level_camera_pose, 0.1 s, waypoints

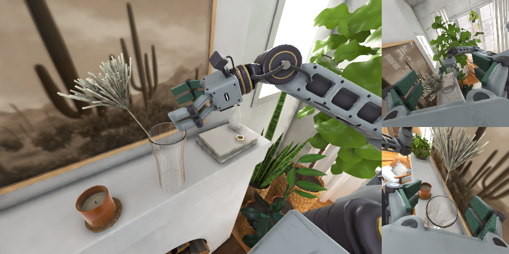R -35 165 326, -91 41 -1, -5 -9 99, 105. L -238 -20 138, 86 7 51, 50 12 -86, 112. Camera 472, 0 56 83, 100 -1 0
R491541332409541499495491599105 L440495284586507551550512414112

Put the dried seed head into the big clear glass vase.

R500537332409542497493492599112 L440495285586507551550512414112
